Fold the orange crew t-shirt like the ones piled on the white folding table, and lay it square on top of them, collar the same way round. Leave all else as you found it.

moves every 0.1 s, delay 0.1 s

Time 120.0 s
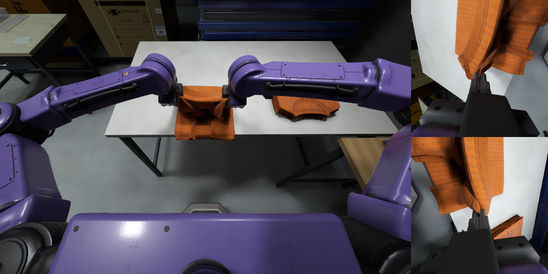C561 R523615348500588547501453588005e600553291 L469614350501588548500548412003e391575292 E500560

R503528483492500499500e502510502 L503529483492500500500e501509500
R502526486493500500500 L502525486493500500500e500508500
R501520490495500500500 L501520489494500500500e501508500
R501515493496500500500 L500515492e501505500
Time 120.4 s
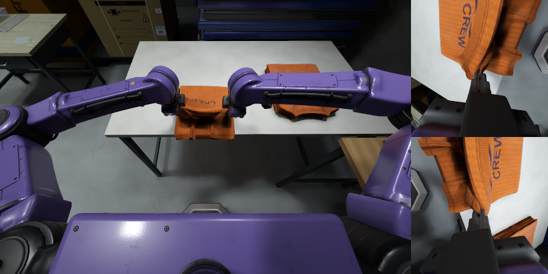C561 R523623343500592539501461592005e600556292 L470623345501591540499540409003e392577292 E500560

hold
L500504498499500500500
R500501499
L500500500
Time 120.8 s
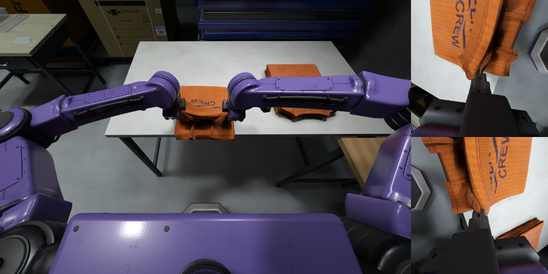C561 R523626342500593538500462593005e600557292 L470625344501592539500539408003e392578292 E500560

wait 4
R500504498499500500500 L500504498499500500500
R500509497498500500500 L500509496497500500500
R501515495496500500500 L500516494495500500500
R501520494494500500500 L500520493494500500500
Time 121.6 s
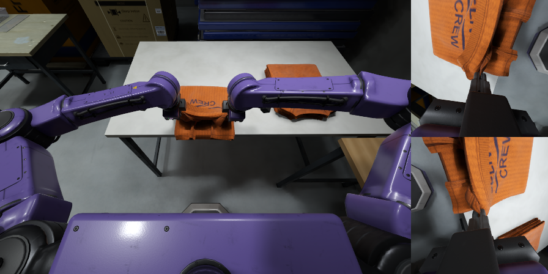C561 R523627342500593537500463593005e600557293 L470626344501593538499538407003e392578292 E500560

R500523493493500500500 L500523493493500500500
R500524493492500500500 L500524493493500500500e503511501
R500524494492500500500 L500524494492500500500e503511501
R501523495492500500500 L499523494492500500500e503510501
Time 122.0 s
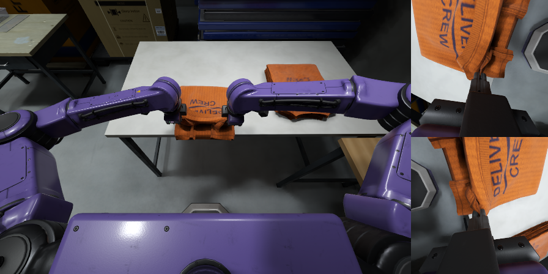C561 R523633340500595531500469595005e599559294 L470633342500595531500531405003e392580292 E500560

R500522495493500500500 L499521496493500500500e503508501
R500520496493500500500 L499519497494500500500e503508501
R500517497494500500500 L500517498494500500500e505509502
R500513498495500500500 L500514498495499500500e504506502
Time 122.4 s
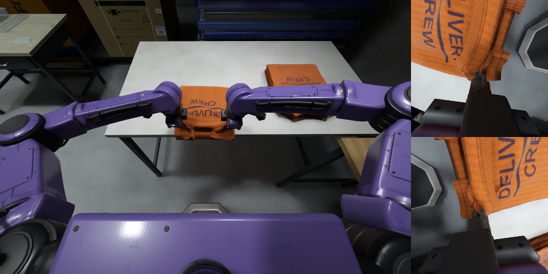C561 R523641338500598522500478598005e598563296 L470641340500597523499523403003e393584293 E500560

R500510499496500500500 L500511499496500500500
R500509499 L500509499497500500500
R500506499498500500500 L500506499
hold
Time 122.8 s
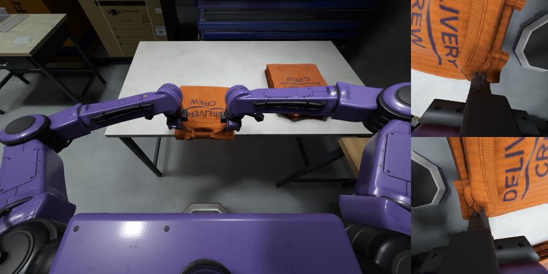C561 R523644338500598518500482598005e597564297 L470644340500598519500519402003e394585293 E500560

hold
hold
R500500500500500500514 L500500500499500500515
R500499500500500500518 L500499500499500500519
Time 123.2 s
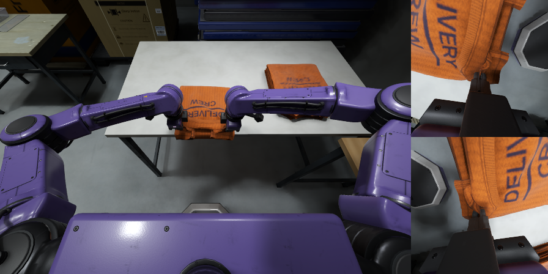C561 R523645338500599517500483599005e597565297 L470644340501598518500518402003e394585293 E500560

R500498500499500500500 L500498500
R500497500498500500504 L500497500498500500504
R500493499497500500500 L500493499497500500500
R500488500497500500497 L500489500497500500497
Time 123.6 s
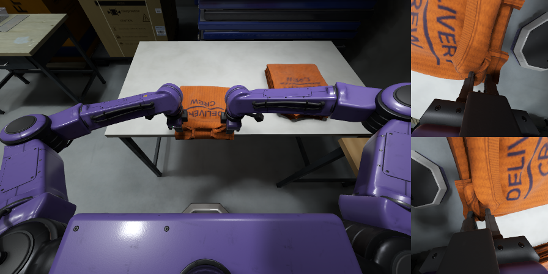C561 R524644338500599516500484599027e597564297 L470644340501599517500517401026e394584294 E500560

R500483501497500500500e500495499 L500483501497500500500
R499479503497500500490 L501479503497500500490
R497478507496500500490 L503477506496500500490
R495479513495500500493 L505478512495500500493e512490509
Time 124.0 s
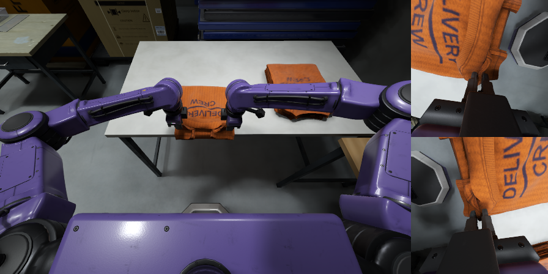C561 R523640338500599513500487599014e597563296 L470640340501599514500514401013e395582294 E500560

R492483522494500500493 L508483520494500501493e520495513
R489489530493500500497 L511489527493500500500
R486496535493500500500e468507517 L514496533493500500500
R484503538494500500500e466513517 L514503536494500500500
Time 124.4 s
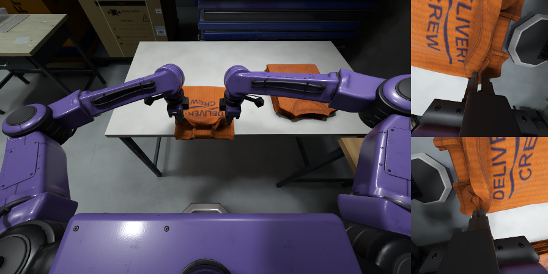C561 R521634344500600507500493600004e592561299 L472634345500600508499508400008e400580298 E500560

R485509535495500500500e467515515 L513509533495500500497
R489514530496500500500 L510514528
R493517522498500500507 L507517521
R496518515 L504518515500500500508
